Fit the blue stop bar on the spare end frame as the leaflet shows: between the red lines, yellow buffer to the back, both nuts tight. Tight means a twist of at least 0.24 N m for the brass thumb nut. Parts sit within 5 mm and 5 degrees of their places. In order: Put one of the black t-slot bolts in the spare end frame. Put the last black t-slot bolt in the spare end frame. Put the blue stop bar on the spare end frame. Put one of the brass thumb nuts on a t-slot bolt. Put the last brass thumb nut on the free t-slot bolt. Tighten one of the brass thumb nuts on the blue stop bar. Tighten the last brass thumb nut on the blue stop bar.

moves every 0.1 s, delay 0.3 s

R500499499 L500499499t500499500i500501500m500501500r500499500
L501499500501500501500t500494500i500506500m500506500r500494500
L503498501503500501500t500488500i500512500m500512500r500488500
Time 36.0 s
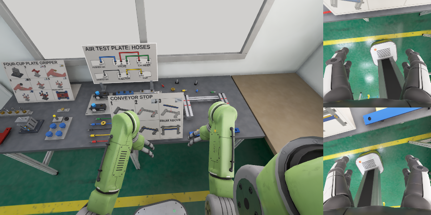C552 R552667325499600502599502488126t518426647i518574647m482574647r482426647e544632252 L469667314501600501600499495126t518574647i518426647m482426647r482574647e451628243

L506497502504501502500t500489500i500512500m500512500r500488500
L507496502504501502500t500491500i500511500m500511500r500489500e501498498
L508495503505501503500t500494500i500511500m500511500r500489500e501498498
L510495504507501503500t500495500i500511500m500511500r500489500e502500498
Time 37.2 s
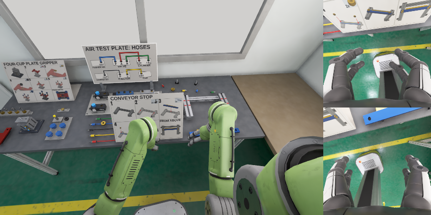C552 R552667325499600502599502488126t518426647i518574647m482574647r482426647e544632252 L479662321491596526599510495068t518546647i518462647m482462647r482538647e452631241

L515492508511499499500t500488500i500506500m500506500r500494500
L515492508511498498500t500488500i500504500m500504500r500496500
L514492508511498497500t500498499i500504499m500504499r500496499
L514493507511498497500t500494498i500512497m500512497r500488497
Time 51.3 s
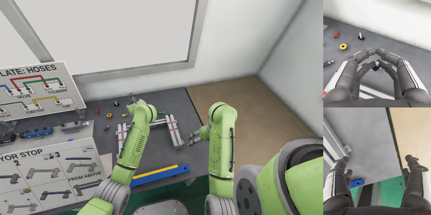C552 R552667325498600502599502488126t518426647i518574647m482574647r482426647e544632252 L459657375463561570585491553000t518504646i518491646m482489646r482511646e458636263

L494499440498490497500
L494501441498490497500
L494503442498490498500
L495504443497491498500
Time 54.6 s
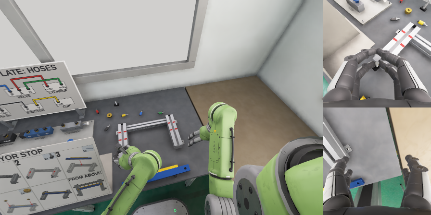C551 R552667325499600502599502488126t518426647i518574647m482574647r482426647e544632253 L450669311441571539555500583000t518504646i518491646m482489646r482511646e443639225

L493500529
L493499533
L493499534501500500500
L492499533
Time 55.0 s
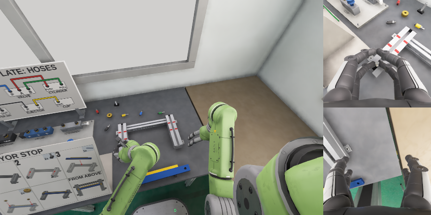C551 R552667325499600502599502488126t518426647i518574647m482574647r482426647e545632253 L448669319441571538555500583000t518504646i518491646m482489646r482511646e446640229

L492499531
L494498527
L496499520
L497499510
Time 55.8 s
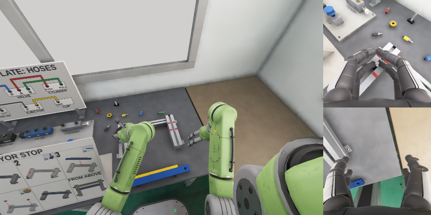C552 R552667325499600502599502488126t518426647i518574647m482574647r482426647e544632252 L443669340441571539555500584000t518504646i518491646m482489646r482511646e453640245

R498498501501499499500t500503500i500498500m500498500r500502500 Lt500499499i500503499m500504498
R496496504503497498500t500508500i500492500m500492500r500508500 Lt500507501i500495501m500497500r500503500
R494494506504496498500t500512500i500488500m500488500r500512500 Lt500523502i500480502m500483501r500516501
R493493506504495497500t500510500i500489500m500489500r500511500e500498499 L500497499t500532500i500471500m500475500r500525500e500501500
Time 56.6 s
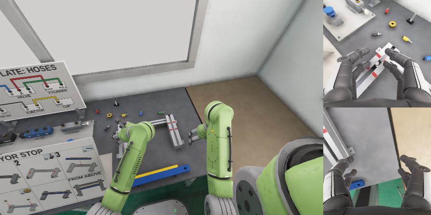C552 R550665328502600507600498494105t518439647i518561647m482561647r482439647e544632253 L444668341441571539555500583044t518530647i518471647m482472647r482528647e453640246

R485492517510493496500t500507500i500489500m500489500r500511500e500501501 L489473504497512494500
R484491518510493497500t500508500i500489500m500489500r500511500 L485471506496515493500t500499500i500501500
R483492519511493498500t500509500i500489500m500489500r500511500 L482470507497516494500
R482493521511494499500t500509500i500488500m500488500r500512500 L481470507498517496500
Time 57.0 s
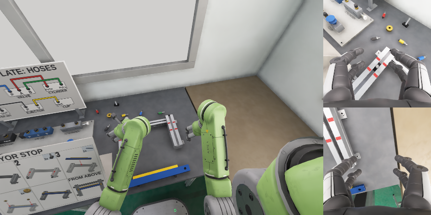C552 R545662334506598518600493503085t518446647i518547647m482547647r482453647e544632253 L442660341447574541561499580061t518539646i518461647m482462647r482538647e453639246

R481495523512495500500t500509500i500488500m500488500r500512500 L481471508499518498500
R480497525512495501500t500509500i500487500m500487500r500513500 L482472508500518500500
R479498526512496502500t500511499i500494499m500494499r500506499 L483473507501518501500
R479499526512497502500t500512499i500494499m500494499r500506499 L484474506502517502500
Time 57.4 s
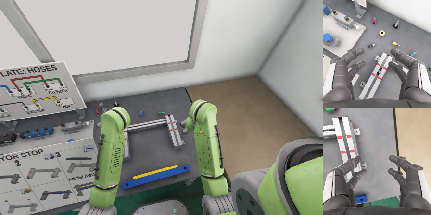C551 R538659343507594533599489511060t518457647i518534647m482534647r482466647e544635254 L435648345463579549578497563060t518538646i518462647m482462647r482538647e450637247

R479501526512498504500t500512500 L486478505502515502500
R480503525512498505500t500501500i500495499m500495499r500505499 L488482504502513503500
R482504523511499506500t500505499i500487497m500487497r500513497 L491485503502510503500
R484505520509500506500t500504500i500499500m500499500r500501500 L494489502501507502500
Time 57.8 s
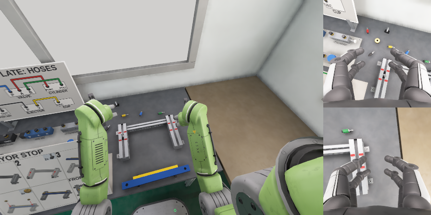C552 R529659355503588548598489514037t518471646i518524646m482524646r482476646e543638258 L429637348476578557591498542060t518538646i518462647m482462647r482538647e447634250

R487505517507500505500t500507499i500496499m500496499r500504499 L497494500501504501500
R489506514506500505500t500500501i500506502m500506502r500494502
R491505512505501504500t500500501
R493504509504501504500
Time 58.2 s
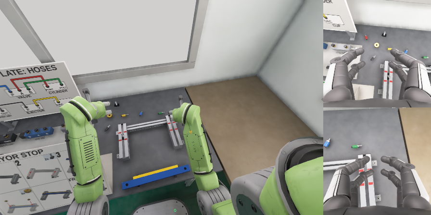C552 R521661365496581559599495514024t518477646i518517645m482517645r482483645e543641259 L426632350481576562596500529060t518538646i518462647m482462647r482538647e446632251

R496502505
hold
hold
hold
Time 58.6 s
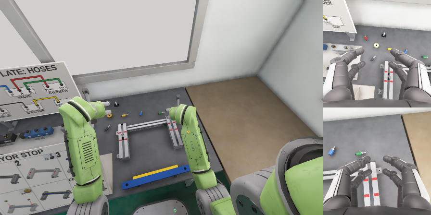C552 R518662370492577564599500513027t518478647i518522647m482522647r482478647e542642261 L425632350481576562596500529060t518538646i518462647m482462647r482538647e445633251

hold
hold
hold
R501499498 L501499500
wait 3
B500504501
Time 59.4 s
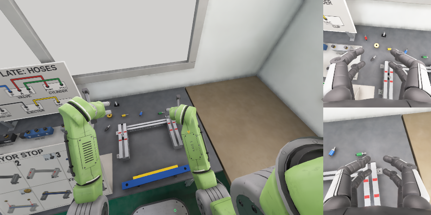C552 R518662370492576564599500513028t518478647i518522647m482522647r482478647e542642260 L426632350481576562596500529060t518538646i518462647m482462647r482538647e445633251

B500514504
B500529507
B499543510
L492501497500500499500 B499552513
B499555514
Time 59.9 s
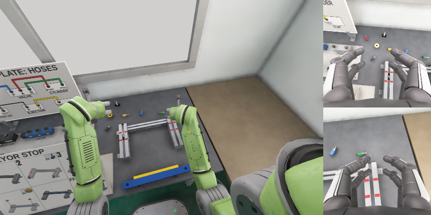C552 R517663370491576564599501513028t518478647i518522647m482522647r482478647e540642260 L425632350481576562596501529060t518538646i518462647m482462647r482538647e443632251

B499552513
B499543510
B500529507
B500513504
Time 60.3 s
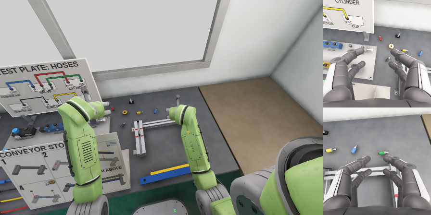C552 R517662370492576564599500513028t518478647i518522647m482522647r482478647e543642260 L425632350482576562596500529060t518538646i518462647m482462647r482538647e446633251

hold
hold
hold
hold
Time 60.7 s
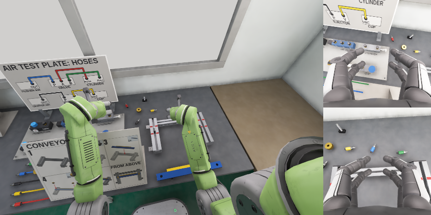C551 R519662370492576564599499513028t518478647i518522647m482522647r482478647e545642261 L427632350482576562596499529060t518538646i518462647m482462647r482538647e448632252

hold
hold
hold
hold
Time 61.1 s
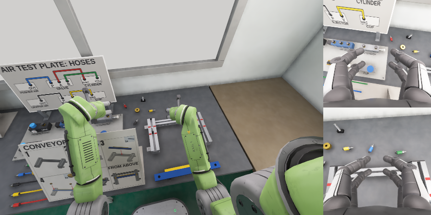C552 R517663370492576564599500513028t518478647i518522647m482522647r482478647e541642260 L425632350481576562596500529060t518538646i518462647m482462647r482538647e444632251

hold
R495496504502500500500
R488491510504499501500
R480487516506499501500
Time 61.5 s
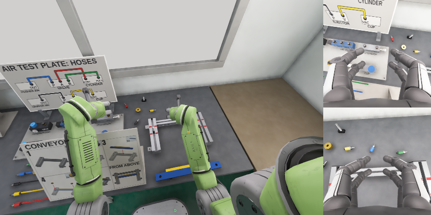C552 R518662370492576564599500513028t518478647i518522647m482522647r482478647e542642260 L426632350481576562596500529060t518538646i518462647m482462647r482538647e445632251

R475485522507499502500
R468486528507499502500
R464487532507499503500
R461490535507499503500
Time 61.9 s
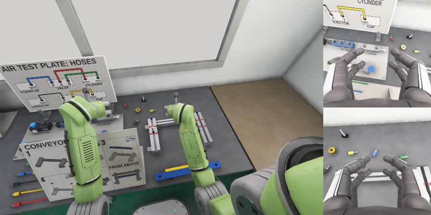C552 R513660374491573567599500513028t518478647i518522647m482522647r482478647e541642263 L426632350481576562596500529060t518538646i518462647m482462647r482538647e445632252

R460494536505499502500
R459499536503499502500
R459503536502499501500
R460508536
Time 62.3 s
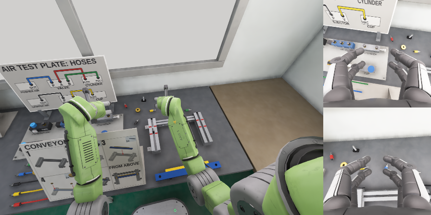C552 R497654389488566574599502515028t518478647i518522647m482522647r482478647e533639278 L426632350481576562596500529060t518538646i518462647m482462647r482538647e445632251

R461512534499499500500
R466514530497499499500
R472515525495500498500
R479513519495500498500
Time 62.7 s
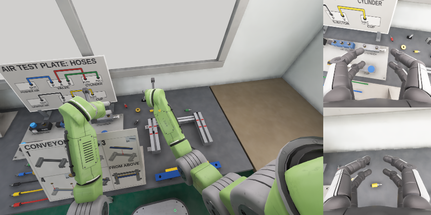C552 R480657404487565575599502515028t518478647i518522647m482522647r482478647e523632292 L426632350481576562596500529060t518538646i518462647m482462647r482538647e446632251

R485510513496500498500
R493506506
hold
hold
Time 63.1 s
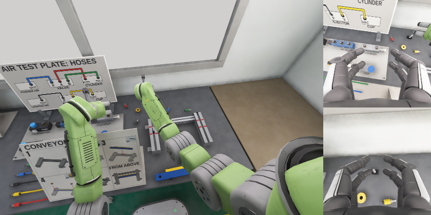C552 R469663414489570571599500515028t518478647i518522647m482522647r482478647e515622303 L426632349481576562596500529060t518538646i518462647m482462647r482538647e446632251

hold
R501499499499500500500
hold
hold
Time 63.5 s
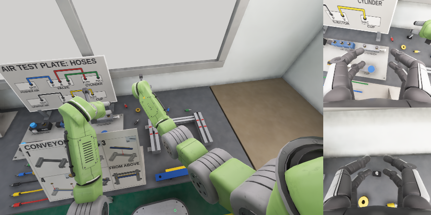C552 R468664415489571570599500515028t518478647i518522647m482522647r482478647e514621304 L426632349481576562596500529060t518538646i518462647m482462647r482538647e446632251

hold
hold
hold
hold
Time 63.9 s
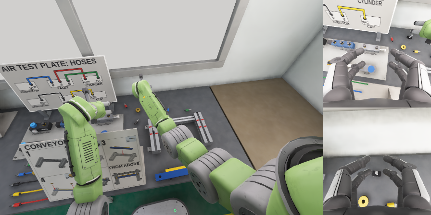C552 R468664415489571569599500515028t518478647i518522647m482522647r482478647e514620305 L426632350481576562596500529060t518538646i518462647m482462647r482538647e446632251

R500498499
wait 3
R500507499
R499515500
R499520500
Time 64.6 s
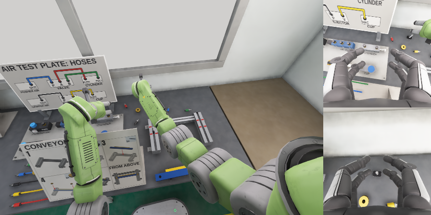C552 R468664415489571569599500515028t518478647i518522647m482522647r482478647e514620305 L426632350481576562596500529060t518538646i518462647m482462647r482538647e446632251

R499520500
R500521499
R500518499
R501511498
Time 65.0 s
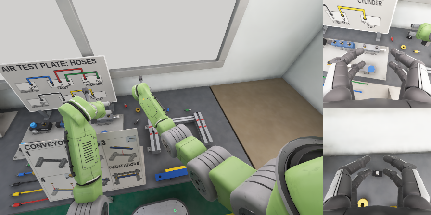C552 R467670416490571569599500515028t518478647i518522647m482522647r482478647e513620305 L426632350481576562596500529060t518538646i518462647m482462647r482538647e446632251

hold
hold
hold
hold
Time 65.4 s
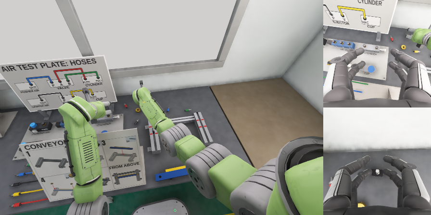C552 R467677415489571569599500515028t518478647i518522647m482522647r482478647e513620306 L426632349481576562596500529060t518538646i518462647m482462647r482538647e446632251

R501500499t500506500i500495500m500495500r500505500
hold
R501500499t500506500i500495500m500495500r500505500
Rt500506500i500495500m500495500r500505500
Rt500506500i500495500m500495500r500505500
Rt500506500i500495500m500495500r500505500
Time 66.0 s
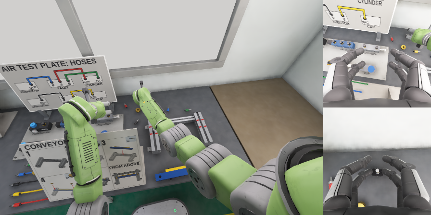C552 R467677415489571569599500515020t518483647i518519647m482519647r482481647e513620306 L426632350481576562596500529060t518538646i518462647m482462647r482538647e446632251

Rt500506500i500495500m500495500r500506500
Rt500506500i500495500m500495500r500505500
Ri500494500m500497500r500506500
Ri500494499m500499499r500501499
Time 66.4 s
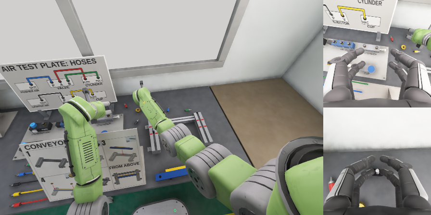C552 R467677415489571569599500515008t518490647i518513647m482513647r482487647e513620306 L426632350481576562596500529060t518538646i518462647m482462647r482538647e446632251

Rt500503499i500497499m500495498r500504498
Rt500508496i500491495m500488495r500511495
Rt500505497i500495497m500492497r500508497
Rt500504498
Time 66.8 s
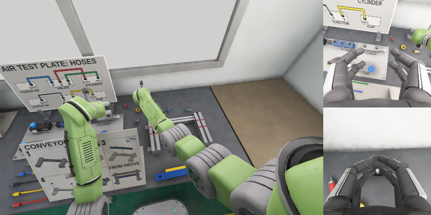C552 R467677415489571569599500515000t518494647i518508647m482512648r482489648e513620306 L426632350481576562596500529060t518538646i518462647m482462647r482538647e446632251

hold
Ri500495498
R501498499t500503498i500496498
R501495499
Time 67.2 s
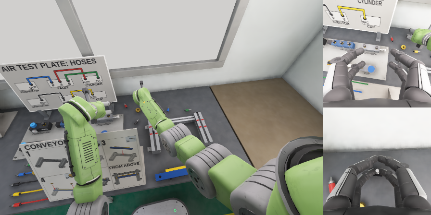C552 R467677415489571569599500515000t518496646i518508646m482511647r482490647e513620306 L426632350481576562596500529060t518538646i518462647m482462647r482538647e446632251

R502488498501500500500
R504481498503501501500
R513475494505504502500
R524472489507507502500
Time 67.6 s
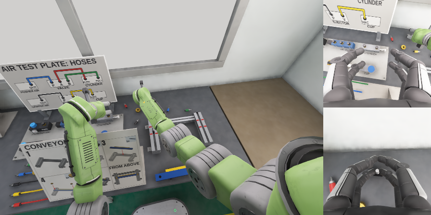C552 R467676415489571569599500515000t518496646i518508646m482511647r482490647e513620306 L426632349481576562596500529060t518538646i518462647m482462647r482538647e446632251

R536474482507511502500t500503499
R544477478506513502500
R548482474504515501500t500502499i500497499
R549485472503515500500
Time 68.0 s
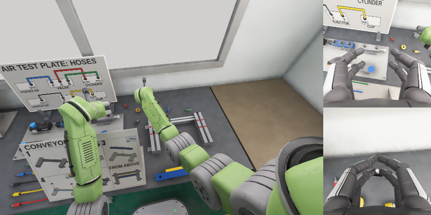C552 R474666412492566575600501509000t518496646i518508646m482511647r482490647e517626300 L426632349482576562596500529060t518538646i518462647m482462647r482538647e446632251

R549489469501516500500
R548491468500516501500
R547492466500517501500
R546494465500517501500
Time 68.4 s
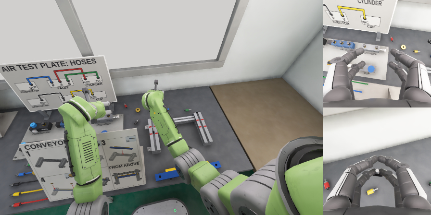C552 R493659402506561579599504489000t518495646i518508646m482511647r482490647e525635288 L426632350482576562596500529060t518538646i518462647m482462647r482538647e445632251

R545495463499518501500
R544496462499518501500
R543498461499518502500
R542499460498518502500
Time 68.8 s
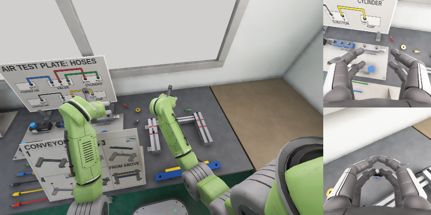C552 R513656388522562575594506468000t518495646i518508646m482511647r482490647e532639277 L426632350482576562596500529060t518538646i518462647m482462647r482538647e445632251

R541500458498519502500
R540501457498519502500
R538503456498519502500
R536503456498520502500
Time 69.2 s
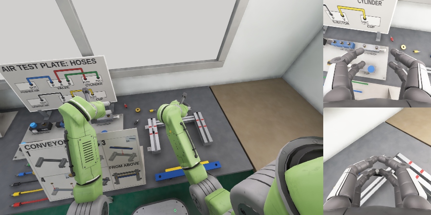C552 R532655370539565566582509443000t518495646i518508646m482511647r482490647e539642264 L426632350482576562596500529060t518538646i518462647m482462647r482538647e445632251

R534505457498519501500
R531506458498518501500
R527507461497517501500t500503499e507500482
R524507464497516501500e506500484
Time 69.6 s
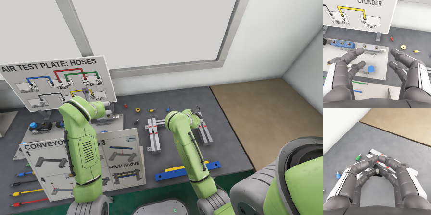C552 R546656354551567554566510426000t518495646i518508646m482511647r482490647e543642256 L426632350481576562596500529060t518538646i518462647m482462647r482538647e445632251

R520508467497514500500e505499487
R517508470497513500500e505499487
R514509474497511500500
R513510477497510500500
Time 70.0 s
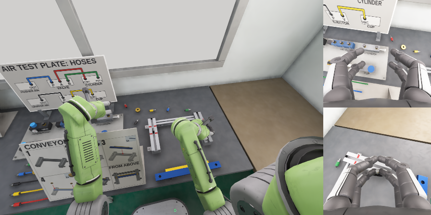C552 R557659339559570540548509413000t518496646i518508646m482511647r482490647e547641247 L426632350481576562596500529060t518538646i518462647m482462647r482538647e445632252

R511511479497509499500
R509512481497508499500
R506514485496507498500
R504514490496506498500
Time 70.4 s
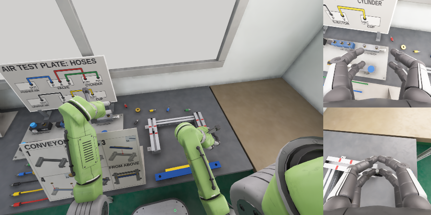C552 R563663328564571529535506406000t518496646i518508646m482511647r482490647e549641242 L426632350481576562596500529060t518538646i518462647m482462647r482538647e445632252

R502509495497504499500
hold
hold
hold
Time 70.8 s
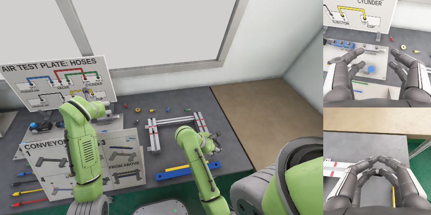C551 R565669323568571519526500403000t518496646i518508646m482511647r482490647e549641240 L426632350481576562596500529060t518538646i518462647m482462647r482538647e445632252

hold
hold
hold
R499500500
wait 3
